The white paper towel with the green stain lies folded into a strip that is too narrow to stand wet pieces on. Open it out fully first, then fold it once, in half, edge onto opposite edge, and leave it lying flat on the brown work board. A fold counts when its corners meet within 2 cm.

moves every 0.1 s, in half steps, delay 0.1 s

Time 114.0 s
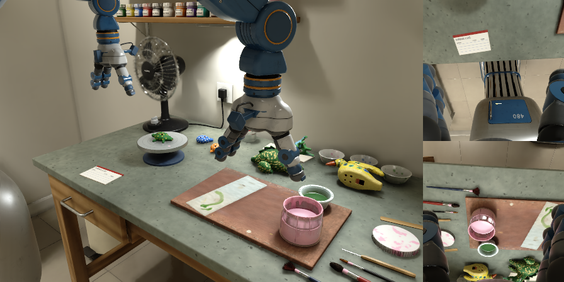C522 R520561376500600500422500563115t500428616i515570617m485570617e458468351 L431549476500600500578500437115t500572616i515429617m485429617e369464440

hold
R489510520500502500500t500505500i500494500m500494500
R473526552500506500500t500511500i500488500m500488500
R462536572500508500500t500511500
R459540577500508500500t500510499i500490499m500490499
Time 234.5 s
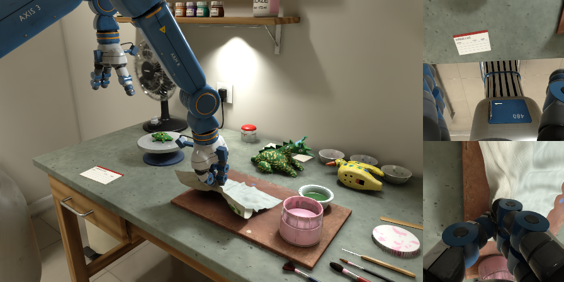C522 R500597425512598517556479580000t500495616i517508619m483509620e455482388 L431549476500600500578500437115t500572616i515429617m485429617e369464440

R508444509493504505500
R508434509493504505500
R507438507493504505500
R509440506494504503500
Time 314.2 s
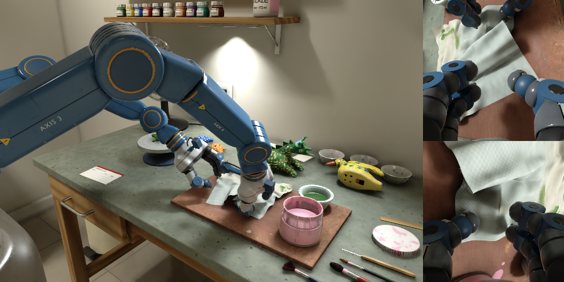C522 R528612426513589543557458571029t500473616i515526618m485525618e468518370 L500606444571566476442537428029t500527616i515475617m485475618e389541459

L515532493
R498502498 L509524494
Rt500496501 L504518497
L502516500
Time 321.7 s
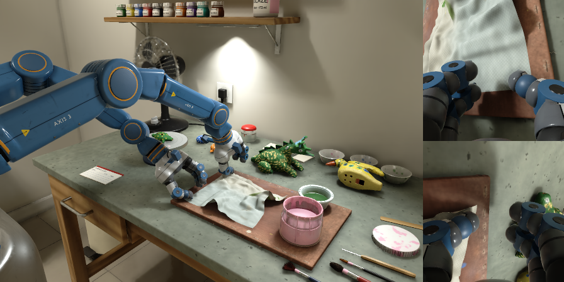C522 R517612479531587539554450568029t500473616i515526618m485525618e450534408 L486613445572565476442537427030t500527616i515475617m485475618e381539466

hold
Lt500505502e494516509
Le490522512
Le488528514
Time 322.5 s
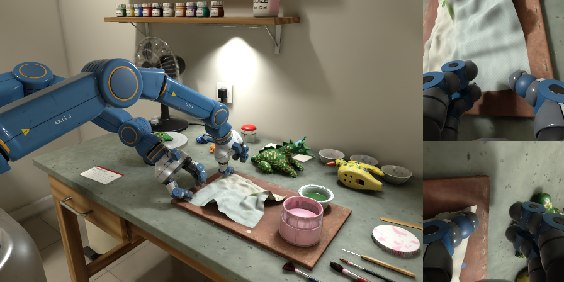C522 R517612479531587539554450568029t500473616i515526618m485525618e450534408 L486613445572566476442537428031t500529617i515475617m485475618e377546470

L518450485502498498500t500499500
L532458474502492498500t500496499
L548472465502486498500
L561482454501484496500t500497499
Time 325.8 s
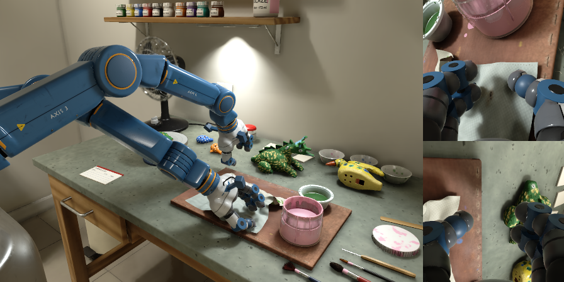C522 R520600475526588540555452568046t500465616i515534618m485533618e451527405 L523613413578562499467540414030t500527616i515475617m485475618e411546422

R538470438506490523500
R537472436506488523500
R539472436505488526500
R534476443504490522500
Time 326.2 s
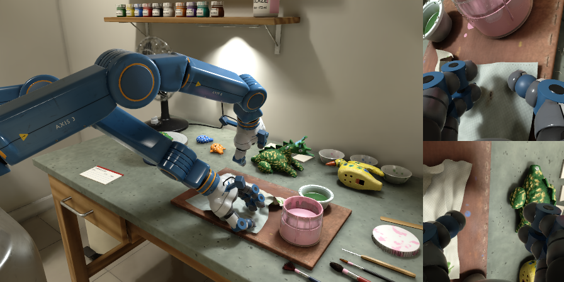C522 R528594461507589546557459571059t500458616i515540618m485540618e462528393 L523613413578562499467540414030t500527616i515475617m485475618e411546422

R518488466502494512500
hold
hold
R500500500
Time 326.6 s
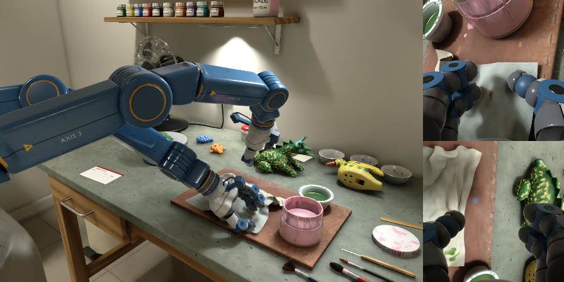C522 R531592456498588547558463573060t500458616i515540618m485540618e468535389 L523613413578562499467540414030t500527616i515475617m485475618e411546422

R502498500500504502500t500496500i500504500m500504500 L498500500t500509501i500496500m500496500
R500496500501512504500t500491500i500509500m500509500 L496488503500496500500t500516501i500490500m500490500
R500494500501518504500t500486500i500514500m500514500 L494474503500492500500t500523500i500485500m500485500
R498490498501520504500t500482500i500518500m500518500 L492464503498492498500t500523498i500482500m500482500
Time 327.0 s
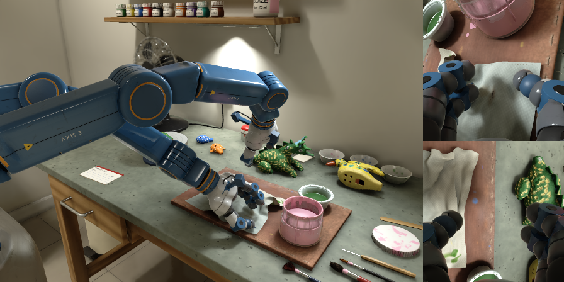C522 R532591456499588547563464569069t500453616i515545618m485545618e467535388 L522612413578562501469540414043t500536617i515470617m485470618e411545422

R498490498499520504500t500483500i500520499m500520499 L493464505498492498500t500516499i500480500m500480500
R500492500499522504500t500482499i500516500m500516500 L493468505498492498500t500514500i500479500m500479500
R500494498499522504500t500489500 L493474505498490498500t500514500i500480499m500479499
R497498496499524506500i500507500m500506500 L489482508496484499500t500516500i500481500m500479499
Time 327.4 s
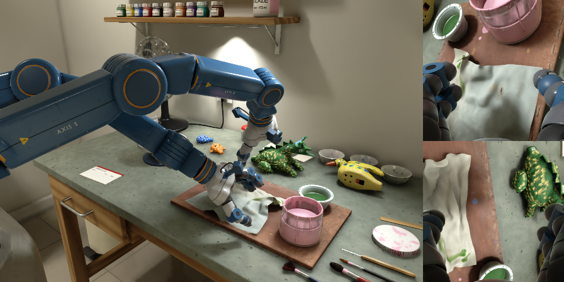C522 R532590456504588547574466558110t500433617i515565618m485565618e465530389 L521604414579561504475539411084t500556616i515449618m485449618e409537420

R497500496499528506500t500497499i500504499m500504499 L487490508494478499500t500512500i500486500m500486500
R497504496499530506500 L490494512493476497500i500491500e497488492
R497504496499530506500 L490496512495476495500t500503500i500494500m500495500
R497504496499530506500 L486498513495476497500t500502499i500496499
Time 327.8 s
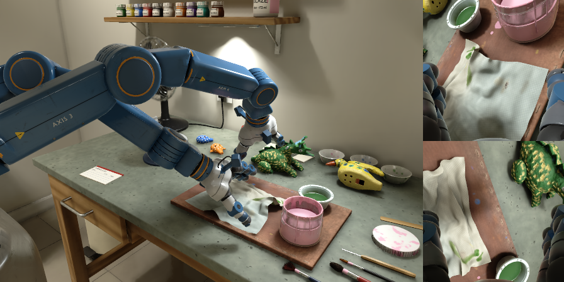C522 R531590455509589545586471541115t500429616i515570617m485570617e463525389 L519602416579560514490535407115t500570616i515432618m485432618e409532418

R495504497501528506500 L488496512493476497500
R495504497501528508500 L488496512493476497500
R497504496499530508500 L488496510493478497500t500501500
R497504496499530506500 L488498510493478497500
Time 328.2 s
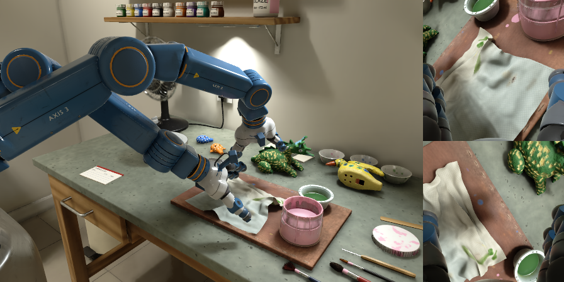C522 R530591454514590542595476520115t500428616i515571617m485571617e461522390 L516602419576559525508530405115t500571615i515430617m485429618e408531416

R495504497499528506500 L488498510493476497500
R497504494499528506500 L488500510493476497500e500512520
R497504496499528506500 L488500510493478497500e500526545
R498506498499530508500 L489498516495478497500e497534549
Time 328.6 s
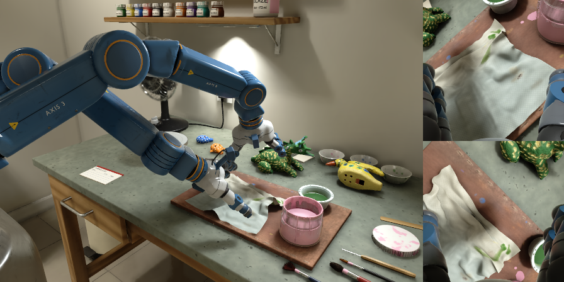C522 R530592453518591538598481499115t500428616i515571617m485571617e458520393 L513602421572559536525525407115t500572616i515429617m485429618e408531417

R498506498499530508500 L488496512495476495500e499540541
R497504494499528506500 L490496510493476495500e500542535
R495504495499528506500 L490498512493478497500e501544528
R495504497499530506500 L488496514493478497500e502546524
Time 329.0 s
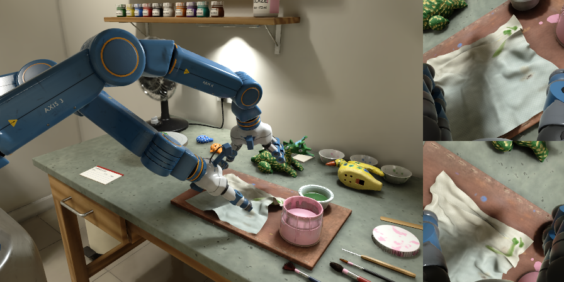C522 R529594453521592533596486477115t500428616i515571617m485571617e455520395 L511601424567559545542520411115t500572616i515429617m485429618e408539427

R497506496499530506500 L488498512493476497500e499546518
R497506496499528506500 L490498512495476495500e502546510
R497508496499528508500 L491500508495478495500e505550503
R498514498499524506500 L495504505495482497500e504544497
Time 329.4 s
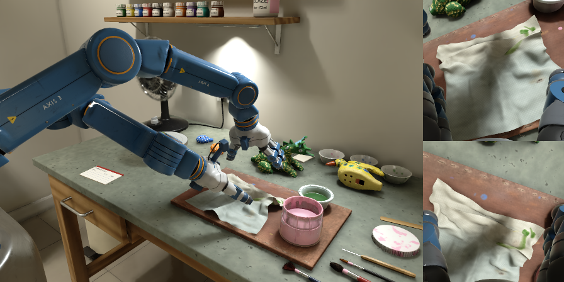C522 R529595452523593528589491456115t500428616i515571617m485571617e453521399 L509600427560560553558514419115t500572616i515429617m485429618e408549431

R500516500499522504500 L499508504496484499500e506538489
R500520500499520504500e497512509 L500510500497484496500e507534482
R500520500501520506500e497522515 L500510498497484496500e506532479
R500522498501520506500e495526517 L500510498496486499500e506530477
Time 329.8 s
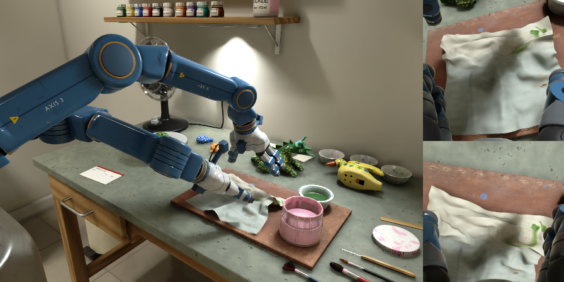C522 R529599452523594523581494442115t500428616i515571617m485571617e452524401 L508602428554561559568510427115t500572616i515429617m485429618e409558429

R498520500499518504500e498522513 L498512498496488499500e504528479
R500508502
R500502498500504500500
hold
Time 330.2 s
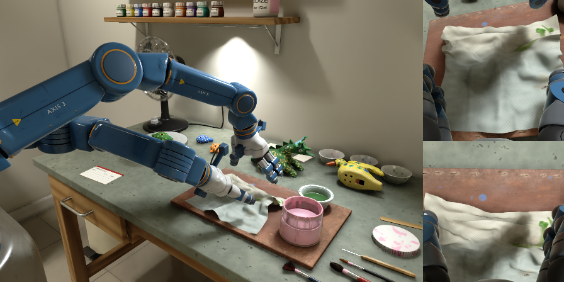C522 R529602452523595521575496433115t500428616i515571617m485571617e452528404 L508604427550562561573508432115t500572616i515429617m485429618e410563425

hold
R498514498503496495500 L500514500500504500500
R498530498506494491500 L502526502498510502500
R498532498510496490500 L500530502497514505500
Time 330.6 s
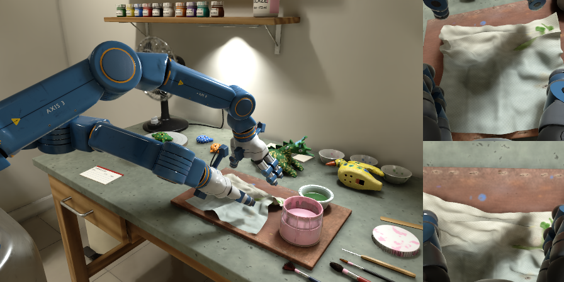C522 R529605452525594523575496434115t500428616i515571617m485571617e452527404 L508606428551562559571508430115t500572616i515429617m485429618e410564426

R497528496510496490500 L500528500496514503500
R497524496 L500524500
R498520498 L500518500
R500516498 L500514500
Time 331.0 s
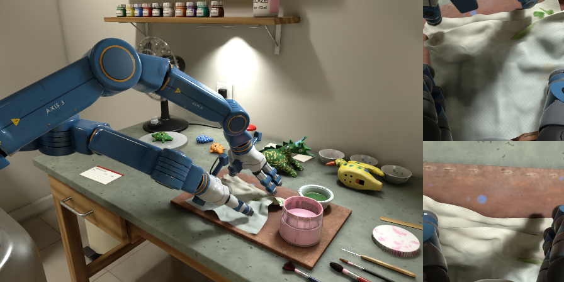C522 R528611452530591528576495436115t500428616i515571617m485571617e452526403 L509612428554564554566508425115t500572616i515429617m485429618e409566429

R500514498 L500512500
R498512498 L500510500
R498510498 L500508500
R500508500 L500506498
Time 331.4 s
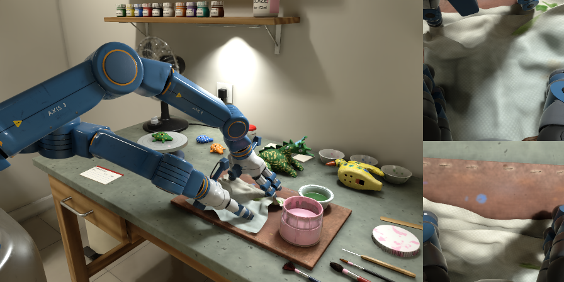C522 R528614451529591528576495436115t500428616i515571617m485571617e452527403 L509615428554564554566508425115t500572616i515429617m485429618e409568428

R500504500 L498504498
Lm499500499
hold
hold
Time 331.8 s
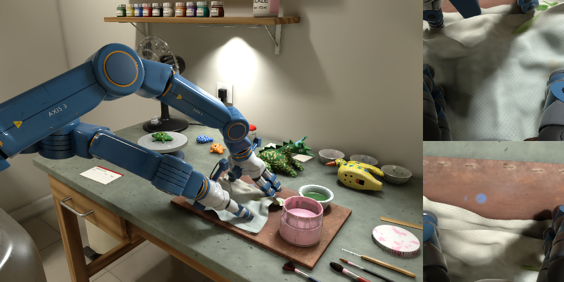C522 R528615451529591528576495436115t500428615i515571617m485571617e453528403 L509615428554564555566508425115t500572616i515429617m486429618e409568428

hold
R500502500 L500504498
L499504496
R500502502500498500500 L497506492m498501500
R501504504 L494506491
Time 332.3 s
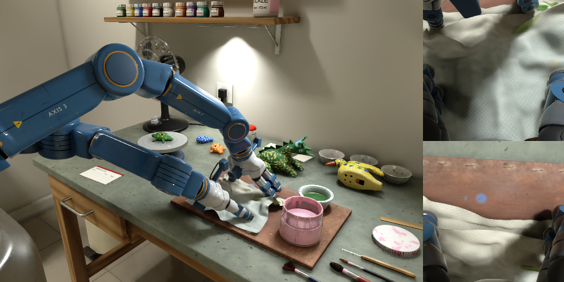C522 R528615451529591529577496436115t500428615i515571617m485571617e453528403 L509615428555564555566508425115t500572616i515429617m486429617e409568429

R503502504500498498500 L492506489m498501501
R503502504m500499501 L490506488
R503504506500498500500 L490504488e497508505
R505502505t500501500 L492504487m497501501e496510503
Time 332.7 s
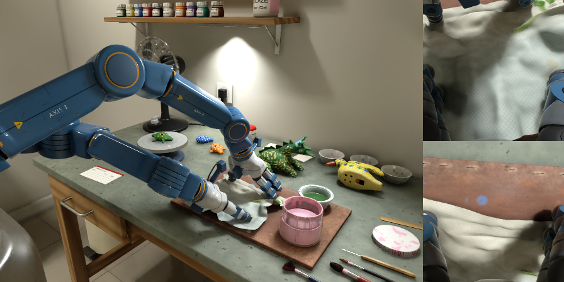C522 R528615452529591529578496437115t500428615i515571617m485571617e453528403 L507615426555563555566507425115t500572616i515429617m486429617e409568429

R505502503500498498500 L492506487e496508503
R505504503t500501500 L492504487t500501499e496508503
R505502503500498500500t500502501 L492504487e498512500
R505502503t500504502 L492506487e498510500
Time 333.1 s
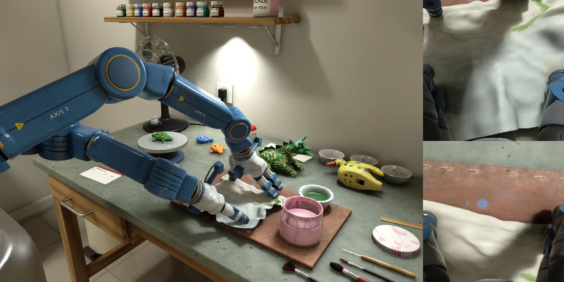C522 R529615453529591530578495438115t500428615i515571617m484572617e454529403 L505615424555563555566508425115t500571616i515429617m486429617e408570430

R505504503500498500500t500505502m501498501 L490506488m496501500e496512503
R503502504500496500500t500506502 L489504486e496510503
R505504503t500507503m501497501 L491506485m496501500e498508500
R505504503t500506503 L492506487t500501499e498510500
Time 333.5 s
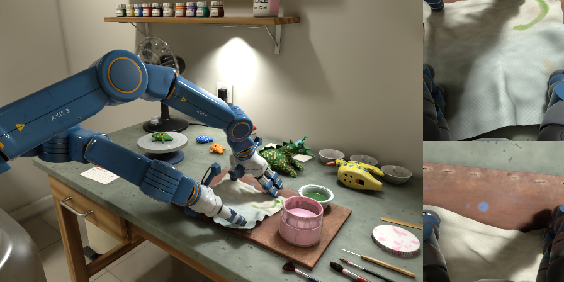C522 R529615454527591530580496440115t500431616i515571617m485571617e455531403 L504615422555563555566508425115t500571615i515429617m486430617e407572431

R504504501500498498500t500507503 L491506485t500500499e496512501
R505504503 L491506485t500499500e496510501
Lt500498501m495500500
Rm500501500 Lt500497502
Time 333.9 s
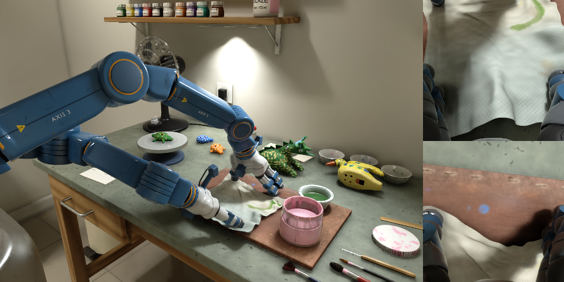C522 R530615454527591531581496441114t500433618i515571617m485569618e455531402 L502615420555563555566508425115t500570615i515429617m486430617e407574431

Lt500495502
L497506496t500494502
Lt500493503
Lt500492503
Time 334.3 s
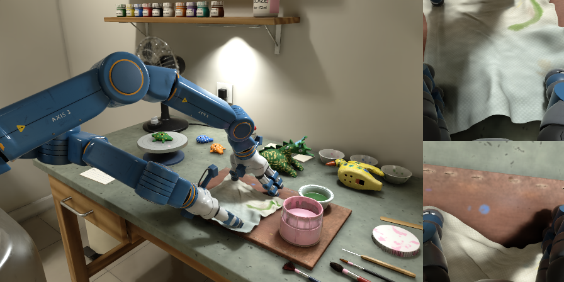C522 R530615454527591531581496441114t500434618i515571617m485570618e455531402 L502615420555563554566508425115t500567617i515429617m485429617e407574431

Lm496502501
Lt500495502m496502501
hold
Lm496503501
R504494497 L500496502t500497501
R501478496 L501482506
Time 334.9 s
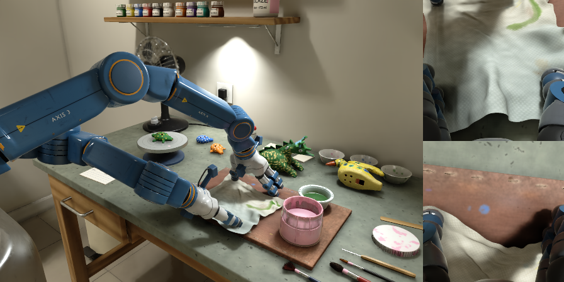C522 R530615454527591531581496441114t500434618i515571617m485570618e455531402 L502615420555564554565507425112t500564619i515429617m484429617e407574431

R497460492496502501500t500501500 L499464506498500502500t500499500e500466512
R490446488494500503500t500493498 L495450505498502502500t500507498m502500500e501458516
R487438486493500505500t500491497 L493446505498502502500t500510497m504499500
R487438486493500505500t500492497 L493446507498502502500
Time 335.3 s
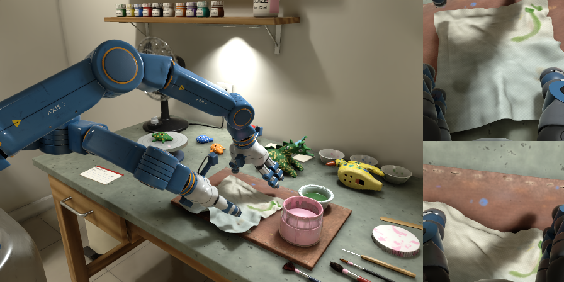C522 R529606452526592528581496441114t500434618i515571617m485570618e453526402 L502607421554565553565508424112t500565619i515429617m482431618e407568433

R489438486493500505500 L493444507498504502500
R489438486493500507500 L493444507498504502500
R492456489495502505500 L495460505498502502500
R497482494
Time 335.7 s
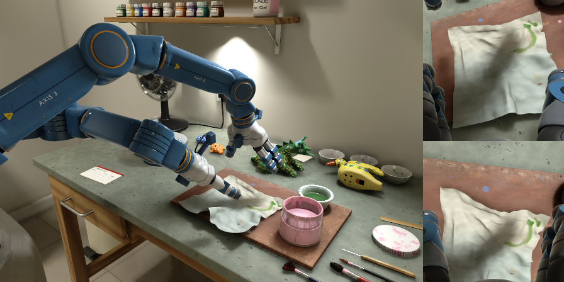C522 R526592449522595524581496441115t500429616i515571617m485570618e450519400 L500595423555566551563508422115t500571616i515429617m485430618e406561437

L500498500
R500500500
Ri500498500 Li500502501m500501500
R497498492498492498500t500506500i500493500m500494499 L494500499502506502500t500494500i500508501m500506500
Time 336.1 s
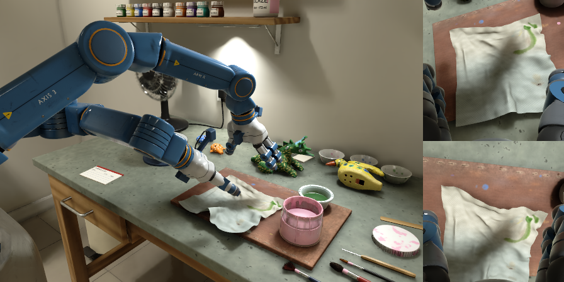C522 R526591449521595523580496440115t500428616i515571617m485570618e450518400 L500594423554567551563508422115t500571616i515429617m485430618e406560437

R495498485495484495500t500512500i500487500m500488499 L488500502505516505500t500488500i500513500m500511499
R494498481495480493500i500488500 L485498505505520505500m500510499e482502534
R494498479495478493500t500510499i500489500m500490499 L483498505505522505500t500490499i500510499m500510499e482506534
R494498479493478493500t500510500i500489500m500489500 L483498505505522507500t500490499i500511499m500511499
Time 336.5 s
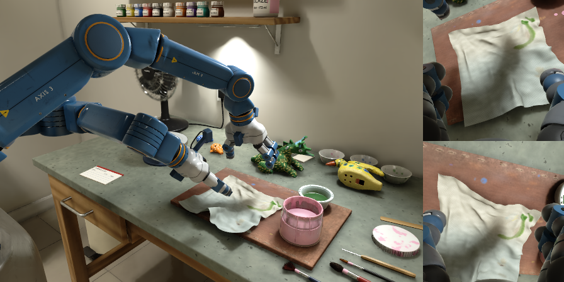C522 R525591446522595522587491451097t500439616i515558618m485559618e449515398 L498594423558567546553512416097t500561617i515441618m485441618e404560442

R494496479493478493500t500511500i500488500m500488500 L485498505507522507500t500489500i500512500m500511500
R494498479495478493500t500512500i500489500m500488500 L485500505507522505500t500489500i500512500m500512500
R496496478495480493500t500511500i500489500m500488500 L483498505505522505500t500488500i500512500m500512500
R494498479493480493500t500511500i500488500m500488500 L483498505505520507500t500489500i500512500m500512500
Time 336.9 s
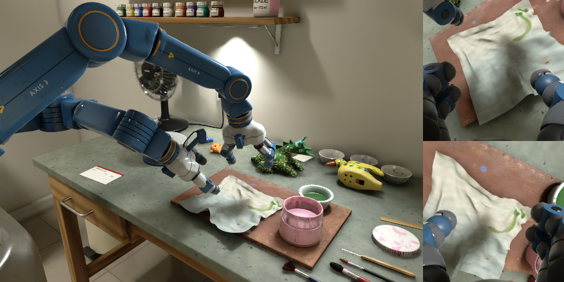C522 R524591441524595522593484467074t500450616i515547618m485547617e448511396 L494594425562568540537519409074t500549616i515453617m485452617e399559449

R492498479493478493500t500511500i500488500m500488500 L483498505505520507500t500489500i500512500m500512500
R494498477495478493500t500512500i500488500m500488500 L484500503507522507500t500488500i500512500m500512500
R494498477495478493500t500512500i500487500m500488500 L485500505507522507500t500488500i500512500m500512500
R491500471492478491500t500510500i500494500 L486502503505522507500t500492500i500506500m500507500
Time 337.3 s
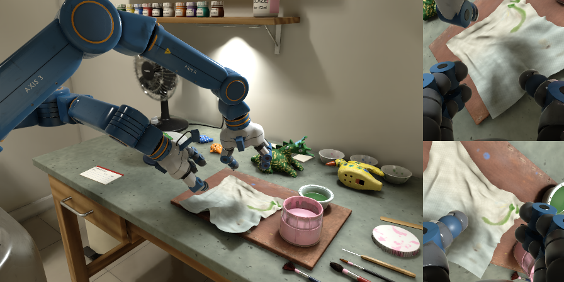C522 R523591436526594521596478483049t500463616i515534618m485535618e448507392 L490594426564569533521525406049t500537616i515466617m485465617e395558455

R488502466492478491500t500504499i500497499m500497499 L487502504505522507500t500496499i500503499m500503499
R487504462495478493500t500503500i500496500m500497500 L486504503507524507500t500497500i500503500m500503500e482500522
R487506460495478493500t500502499i500498499m500498499 L486506503505524507500t500498500i500501500m500501500e482504522
R486506458493478493500t500505499i500496499m500496499 L488504502505524507500t500496498i500503499m500503499
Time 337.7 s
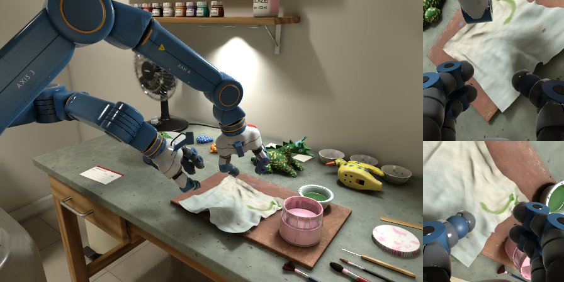C522 R521592429528594521596471501037t500469616i515529618m485529617e447502387 L487595426566571525503531405037t500531616i515471617m485470617e391557459

R484504458493478493500t500503500i500497500m500497500 L489504504507522505500t500497500i500503500m500503500
R484506458493478493500t500502500i500498500m500499500 L486506503507522505500t500498500i500501500m500501500
R486506458492476491500t500500501i500501501m500501501 L486508503505524507500t500501501i500499501m500499501
R486506458492476491500t500501500i500499500m500499500 L488506502505524507500t500499500i500500501m501500500
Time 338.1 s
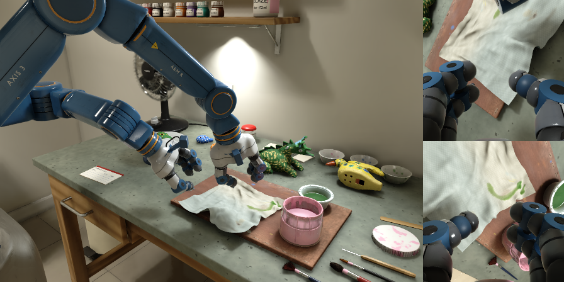C522 R517593420530593521592466519031t500473616i515526617m485526617e446497380 L485596427566573517485535408033t500528616i515473617m485472617e387556463

R486506458493478493500 L488504502507522507500t500497499i500503499m500503499
R486506458493478493500i500499500 L486506503507522507500t500499500i500502500m500503500
R487506460495478493500 L486506503505524507500t500497499i500503499m500502499
R487506460495478493500 L489506504505524507500t500501500i500500501m500499500e488504510
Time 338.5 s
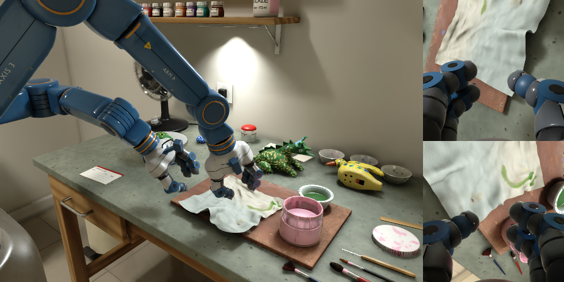C522 R514594411532592521585462537030t500473616i515526617m485526617e446493373 L482598428564576509467538414030t500527615i515474617m485474617e384555466

R485510464493476493500 L490508502507522507500i500500501m500500501
R488516470493480493500 L492514499505520505500t500501501i500499500m500500501
R490524477495486495500 L496518501505514505500
R491530485497490496500 L498522502503510504500m500501500
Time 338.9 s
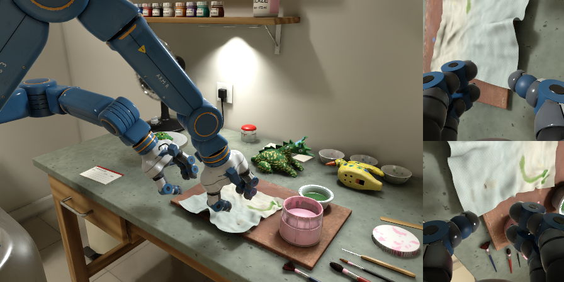C522 R512597403533592522576460551030t500473616i515525617m485525617e447491366 L480600428562579502452540422031t500527616i515474618m485474618e381555468

R492532489497490496500 L500526500503510504500
R492532491497490496500 L498526500503512504500
R493532493497490496500 L498524500503512504500
R495522493498492498500 L500518500502508502500i500501500
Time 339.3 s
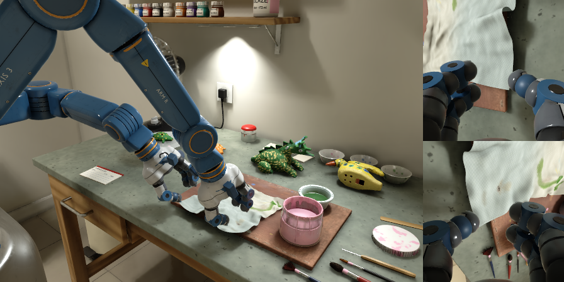C522 R510605401534591523571459558029t500473616i515525617m485525617e450493365 L480605429559580499444540427030t500527616i515474617m485474618e381557468

R497508496
hold
hold
R502516489500490500500 L499518496
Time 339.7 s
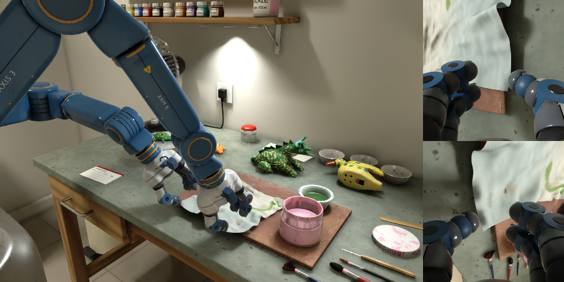C522 R510607401534591523569459560029t500473616i515525617m485525617e451495365 L480607428559581498442541429030t500527616i515475617m485474618e381558468

R505532481500482500500 L501534492
R505532483500488500500 L501534492
R503524491 L500524498
R498516498 L498518500
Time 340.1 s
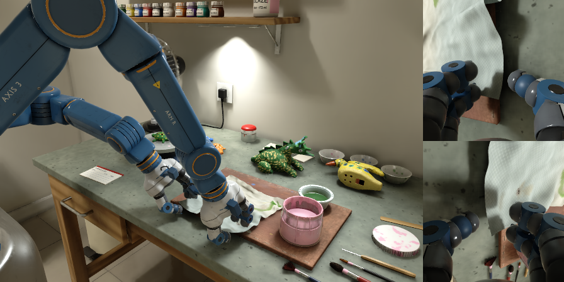C522 R511612398532591526563459566029t500473616i515525617m485525617e456498360 L480613427559581498442541429030t500527616i515475617m485474618e382560467

R500512498t500502500i500497500m500498500 L500514500t500496500i500502500m500503500e498514500
R502508500502500498500t500505500i500495500m500496500 L500506500502500500500t500494500i500505500m500505500e498512500
R502502502504500497500m500496500 L500502502504500497500m500505500
R501498504505500495500t500505500i500495500m500495500 L503500504505500495500t500495500i500505500m500506500
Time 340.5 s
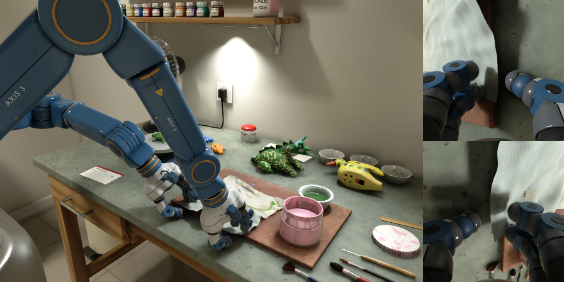C522 R511615398533591526563458566025t500476616i515523618m485524617e458500360 L480616428559580499443541429024t500523616i515477617m485477618e382563467

R502498502505500495500t500505500i500495500m500495500 L503500504507500495500t500494500i500505500m500506500
R502498502507500495500t500505500i500495500m500495500 L503498504507500495500t500494500i500505500m500506500
R503498504507500493500t500505500i500494500m500495500 L503498504507500495500t500494500i500505500m500506500
R503498504507500493500t500505500i500494500m500495500 L503496504507500495500t500494500i500505500m500507501
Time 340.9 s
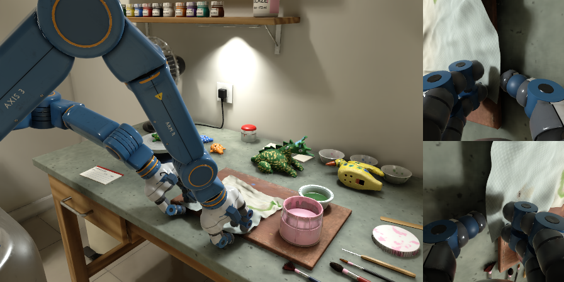C522 R511615398536588530561453563015t500481616i515518618m485519617e459501358 L481616428563578503444547431013t500518616i515482618m485483618e382563467

R503496504507500495500t500505500i500493502m500495500 L503496504507500495500t500494500i500506501m500507502
R503496504507500495500t500505500i500493502m500494502 L503494504507500495500t500494500i500507503m500508501
R505496503507500493500t500505500i500492500m500493502 L502494502507500493500t500494499i500507501m500507499
R502496502507500493500t500505500m500492501 L503494504507500493500t500495499i500508499m500507498
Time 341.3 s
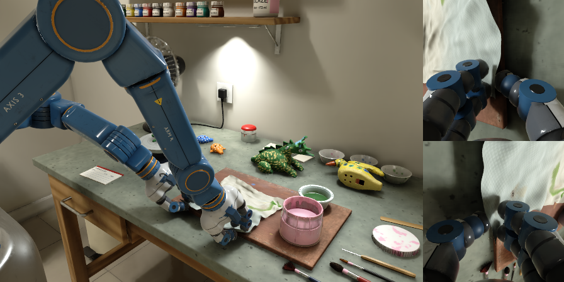C522 R512614400540585535559447561005t500486616i515513621m485514619e460501355 L482615429566575507446553434002t500512617i515486621m485488621e382563467

R502496502507500495500t500505500i500494498 L505494505507500495500t500499499i500508497
R502496502505500495500t500506500m500494498 L505494505507498495500
R502498502t500506500m500495498 Li500502499
R500500502502500498500i500498499
